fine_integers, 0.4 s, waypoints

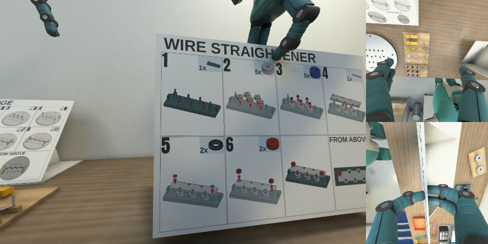R 397 -213 298, 0 0 -100, 100 -1 0, 0, tips 0 -11 129, 12 5 130, -12 5 131. L 488 283 376, 0 0 -100, 0 -100 0, 126, tips 0 75 145, 12 -74 147, -12 -74 147. Base. Head -9 2. Camera 197 -14 196, 99 -15 -4, -15 -99 0
39713,-21273,29820,22245,22096,-8,0,0,-1072,12928,1152,526,13035,-1152,518,13073,48766,28313,37618,-31406,-30,34,12610,0,7515,14544,1151,-7406,14654,-1152,-7406,14654,0,0,0,-1551,366

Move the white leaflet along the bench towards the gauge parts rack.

39616,-4665,30032,22259,22107,72,5,0,-566,12614,1151,57,12743,-1151,64,12778,48733,28328,37673,-31410,-28,21,12610,0,7515,14544,1151,-7406,14654,-1151,-7406,14654,-3,-6,0,-1551,367
